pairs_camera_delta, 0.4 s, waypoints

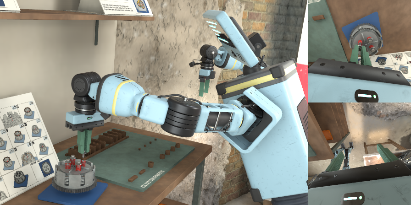R 255 -53 2054, -9 97 23, 35 -19 92, 100. L -221 145 1256, -9 97 24, -73 10 -67, 9. Base. Camera 602, 9 -97 -24

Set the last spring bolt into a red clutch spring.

L: position x=+0 y=+2 z=+0 rotation rx=+0.0 ry=+0.1 rz=+0.1 grip=-9 | base forward=+0 left=+0 turn_left=+0.0
